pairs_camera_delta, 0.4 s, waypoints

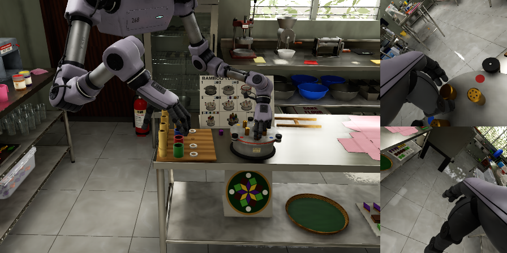R -68 1 918, 0 90 43, 99 5 -10, 96, tips 15 -12 123, 26 105 124, 5 106 125, -16 106 122, -40 102 103. L 308 32 1522, 0 90 44, 16 -43 89, 39, tips 15 -20 124, 23 -74 125, 5 -73 125, -11 -40 66, -27 -38 59. Base. Camera 806, 0 -90 -43

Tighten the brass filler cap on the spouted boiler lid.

R: position x=+0 y=+0 z=+0 rotation rx=-0.1 ry=+0.0 rz=+0.0 thumb thumb_x=+0 thumb_y=+0 thumb_z=+0 index index_x=+0 index_y=+0 index_z=+0 ring ring_x=+0 ring_y=+0 ring_z=+0 | L: position x=+0 y=+0 z=+0 rotation rx=-0.1 ry=-44.5 rz=-21.3 grip=-1 thumb thumb_x=+0 thumb_y=+0 thumb_z=+0 index index_x=+0 index_y=-1 index_z=+0 middle middle_x=+0 middle_y=-1 middle_z=+0 ring ring_x=+0 ring_y=+0 ring_z=+0 little little_x=+0 little_y=+0 little_z=+0 | base forward=+0 left=+0 turn_left=+0.0
